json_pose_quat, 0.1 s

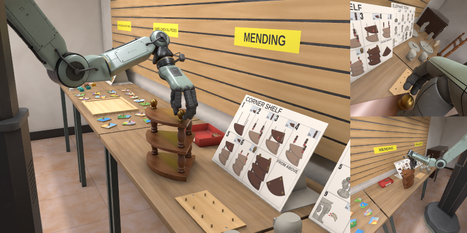R 252 -554 249, 0 0 -100, -92 -39 0, 45, tips 19 24 148, 31 88 150, 8 88 150, -13 49 80. Base. Camera -854 -305 576, 94 -19 -29, -20 -98 0
{"arm": {"position": [0.252, -0.554, 0.249], "rotation": [0.000, -0.833, 0.554, -0.001], "gripper": 0.045, "thumb": [0.019, 0.024, 0.148], "index": [0.031, 0.088, 0.150], "middle": [0.008, 0.088, 0.150], "ring": [-0.013, 0.049, 0.080]}, "base": [0.000, 0.000, 0.000]}

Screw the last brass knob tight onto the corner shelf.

{"arm": {"position": [0.252, -0.553, 0.249], "rotation": [0.001, -0.909, 0.417, 0.000], "thumb": [0.019, 0.024, 0.149], "ring": [-0.013, 0.049, 0.079]}}
